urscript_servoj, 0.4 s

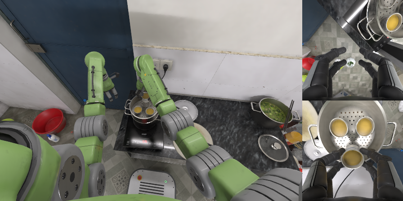R joints -32 32 32 41 131 134 75, 558 102 1047, 0 0 -100, 5 100 0, 33, tips 19 -25 146, 18 25 146, -18 25 146, -18 -24 146. L joints 15 -1 72 38 63 -148 92, 523 308 1061, -5 -6 -100, -69 -72 8, 31, tips 18 24 147, 18 -24 147, -18 -23 146, -18 24 147. Torso joints 848. Base. Camera 105 11 1682, 55 7 -83, 12 -99 0
servoj([-0.5594, 0.5588, 0.5657, 0.7233, 2.2781, 2.3339, 1.3120]) # right
rq_move(188) # right
set_thumb([0.019, -0.025, 0.146]) # right
set_index([0.018, 0.025, 0.146]) # right
set_middle([-0.018, 0.025, 0.146]) # right
set_ring([-0.018, -0.024, 0.146]) # right
servoj([0.2668, -0.0178, 1.2652, 0.6616, 1.0986, -2.5835, 1.6052]) # left
rq_move(192) # left
set_thumb([0.018, 0.024, 0.147]) # left
set_index([0.018, -0.024, 0.147]) # left
set_middle([-0.018, -0.023, 0.146]) # left
set_ring([-0.018, 0.024, 0.147]) # left
set_torso([0.848])
set_base([0.000, 0.000, 0.0000])

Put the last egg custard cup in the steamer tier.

servoj([-0.5574, 0.5674, 0.4966, 0.7489, 2.3263, 2.2627, 1.3569]) # right
rq_move(217) # right
set_thumb([0.018, -0.010, 0.140]) # right
set_index([0.019, 0.004, 0.139]) # right
set_middle([-0.017, 0.004, 0.139]) # right
set_ring([-0.017, -0.003, 0.138]) # right
servoj([0.2671, -0.0168, 1.2921, 0.6420, 1.1154, -2.6032, 1.6215]) # left
rq_move(191) # left
set_thumb([0.018, 0.023, 0.147]) # left
set_middle([-0.018, -0.024, 0.147]) # left
set_ring([-0.018, 0.025, 0.146]) # left
set_torso([0.840])
set_base([0.000, 0.000, -0.0001])
